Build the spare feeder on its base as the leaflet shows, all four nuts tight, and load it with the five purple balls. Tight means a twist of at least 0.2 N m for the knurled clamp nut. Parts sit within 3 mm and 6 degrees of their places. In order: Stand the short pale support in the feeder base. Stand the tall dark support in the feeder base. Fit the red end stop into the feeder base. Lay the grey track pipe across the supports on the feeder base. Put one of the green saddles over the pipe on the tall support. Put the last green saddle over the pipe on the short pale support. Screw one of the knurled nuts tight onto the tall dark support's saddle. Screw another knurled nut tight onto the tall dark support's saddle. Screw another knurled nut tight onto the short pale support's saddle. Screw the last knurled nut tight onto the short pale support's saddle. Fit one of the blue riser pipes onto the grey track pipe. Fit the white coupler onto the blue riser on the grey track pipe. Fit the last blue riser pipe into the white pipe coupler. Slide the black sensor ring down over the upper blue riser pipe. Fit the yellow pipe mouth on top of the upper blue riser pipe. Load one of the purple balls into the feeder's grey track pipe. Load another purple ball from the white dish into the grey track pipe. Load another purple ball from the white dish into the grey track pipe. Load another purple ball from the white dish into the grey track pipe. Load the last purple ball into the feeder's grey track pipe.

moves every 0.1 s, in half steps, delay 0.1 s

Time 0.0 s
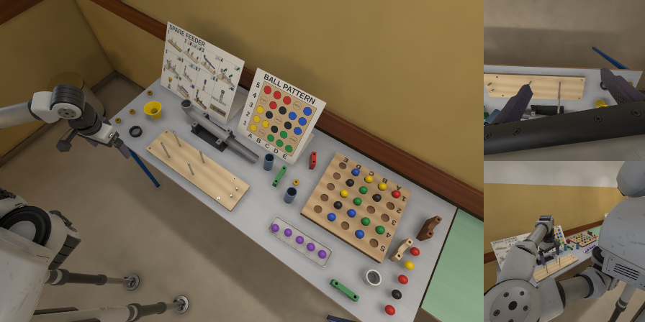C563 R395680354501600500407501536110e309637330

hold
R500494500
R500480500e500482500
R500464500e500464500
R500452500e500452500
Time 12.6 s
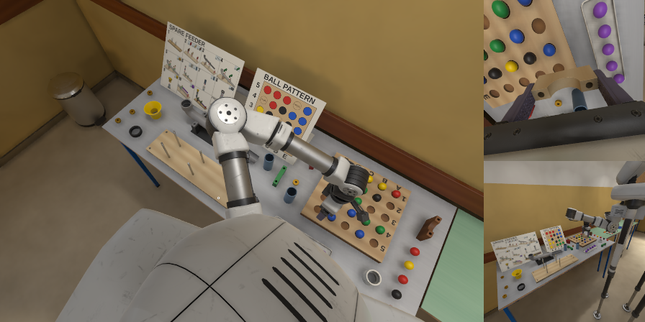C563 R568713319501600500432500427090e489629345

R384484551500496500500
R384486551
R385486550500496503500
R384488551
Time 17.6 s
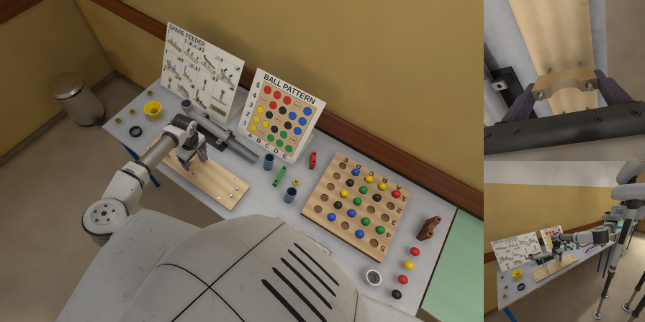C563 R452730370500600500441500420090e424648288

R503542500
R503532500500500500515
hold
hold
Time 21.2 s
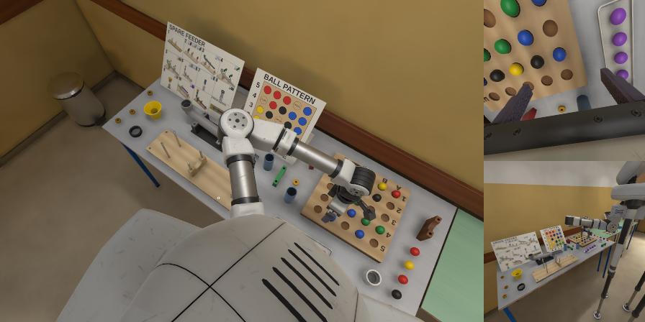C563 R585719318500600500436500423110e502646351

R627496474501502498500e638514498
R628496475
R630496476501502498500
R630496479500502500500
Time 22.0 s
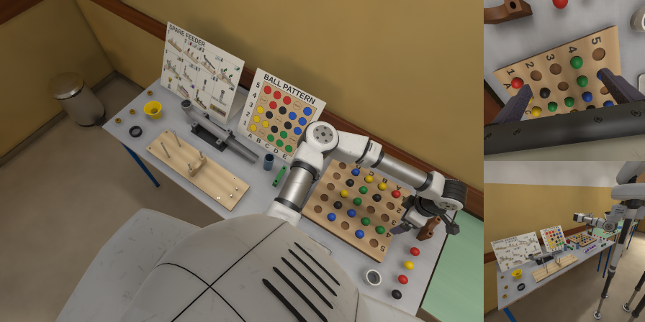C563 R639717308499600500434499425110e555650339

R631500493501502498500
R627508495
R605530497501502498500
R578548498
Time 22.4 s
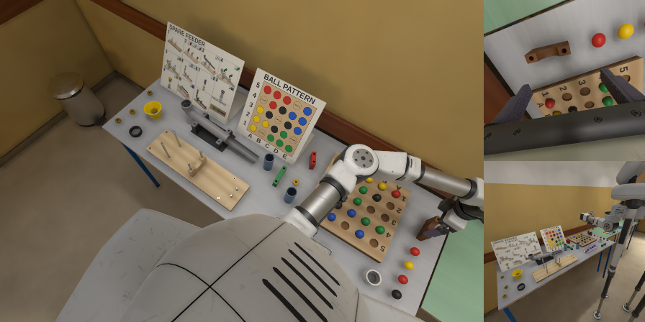C563 R662718306499600500434499425110e572652327

R543550502
R517538504
R505520507
hold
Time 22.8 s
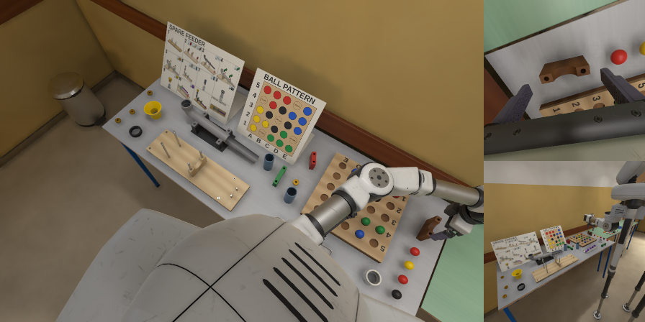C563 R671727306499600500433500425110e582659316

R500502503
hold
hold
hold
R498512499
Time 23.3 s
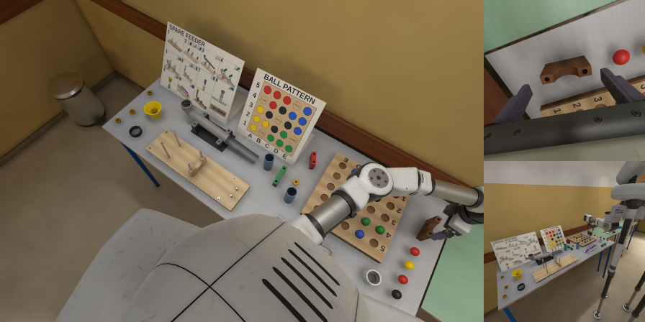C563 R671728306500600500433500425110e581659316

R498526499
R498540499
R500544500
R500538500
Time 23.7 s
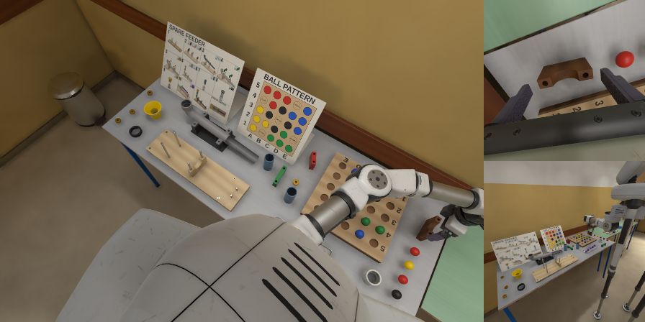C563 R670734306500600500433500425110e582662315

R498528499
R500514500
R500506500
hold
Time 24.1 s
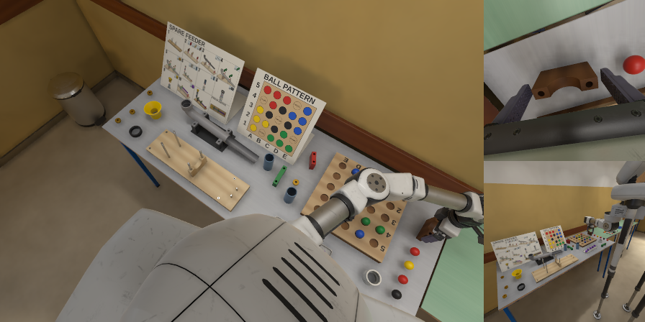C563 R670739306500600500433500425110e582664315

R500500500500500500460
R500500500500500500460
R501500498500500500460
hold
R500500500500500500460
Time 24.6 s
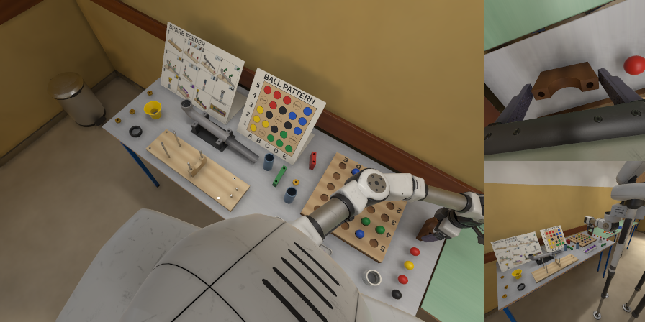C563 R670739306500600500433500425096e582664315

R499500502500500500460
R500500500500500500490
R500500500500500500490
R500500500500500500490
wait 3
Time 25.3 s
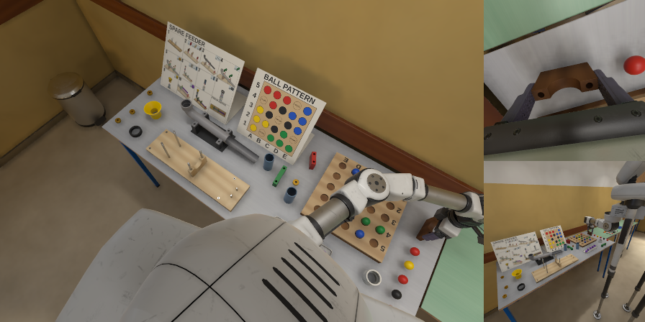C563 R670739306500600500434500425090e582664315

hold
R500482500
R496460502
R474434509500490500500
R448420519500480500500
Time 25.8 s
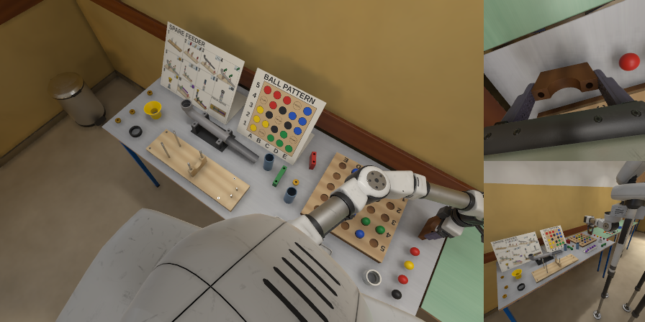C563 R668731306500600500435500424090e580660318

R417430530500468500500
R395450537500460500500
R383466543499456502500
R380470543497454500500
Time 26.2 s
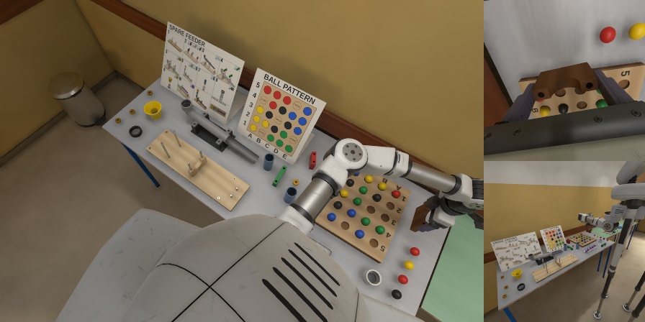C563 R652721313501600501454501411090e567653331

R379474542499454502500e386480564
R379476542499454502500e384482554
R380478540499454502500e382480544
R381476541500454500500e382476534
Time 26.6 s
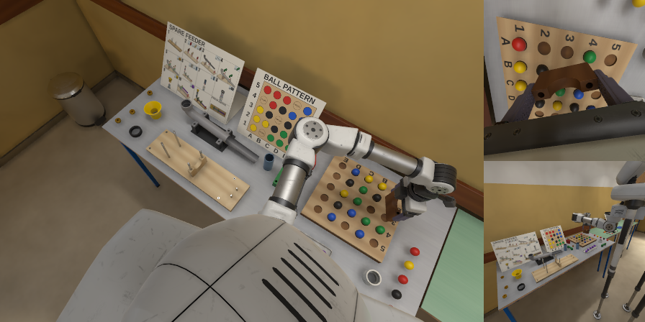C563 R623715322501600500489500401090e537647347

R379480542500454500500
R379478542499454502500
R379480542499454502500
R380480543499454502500
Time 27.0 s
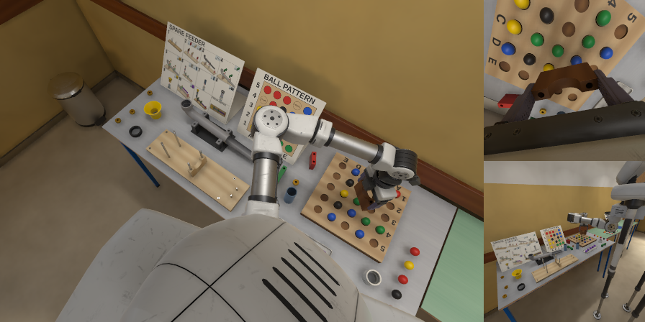C563 R598711330501600500522500402090e510642351

R380482543499454502500
R379482542499454502500
R379482542500454500500
R380484543502454501500e373492458
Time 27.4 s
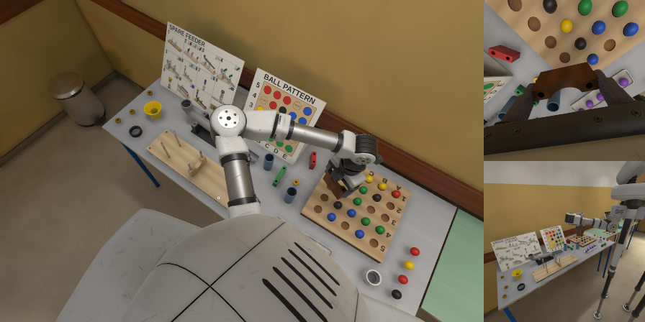C563 R576707338500600500549500413090e490639348

R380486543500454503500e382494450
R380486543499454502500e386490440
R380486543500454500500
R381486541500454500500
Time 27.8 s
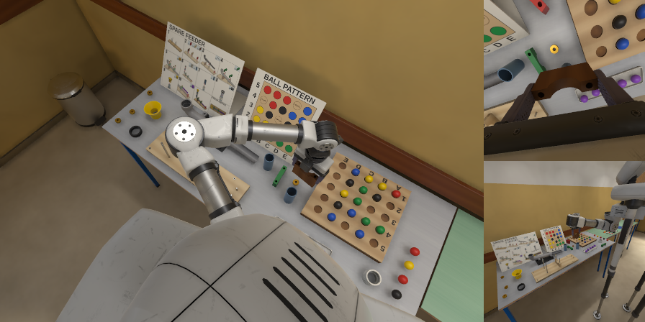C563 R548704348500600500578500437090e458636333

R381488541500454500500
R380488543499454502500
R380488543499454502500
R381490541502454501500
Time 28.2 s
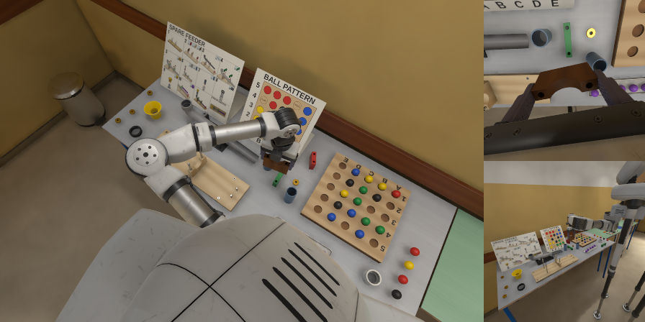C563 R525702356500600499593499462090e445635321

R381492541502454501500
R379492542499454502500e458504435
R380492543499456502500
R381492541500456500500
